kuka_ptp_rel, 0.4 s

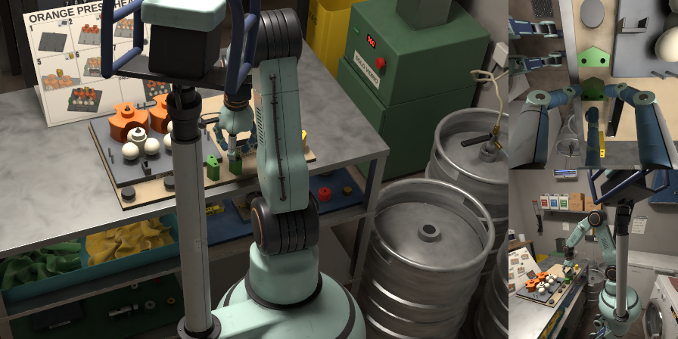R joints 8 11 124 2 38 21, 369 -53 78, 0 0 -100, 86 -51 0, 38, tips 0 -27 145, 23 13 145, -23 14 146. Torso joints 279. Base. Camera -1016 544 1444, 66 -31 -69, -39 -92 4

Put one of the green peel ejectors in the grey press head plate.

PTP_REL {A1 -0.04, A2 1.93, A3 0.67, A4 0.12, A5 -2.60, A6 -0.12}
GRIP(41.7)
SET_thumb({thumb_x 0.0, thumb_y -2.4, thumb_z 1.0})
SET_index({index_x 1.7, index_y 0.8, index_z 0.5})
SET_middle({middle_x -2.1, middle_y 1.0, middle_z 1.4})
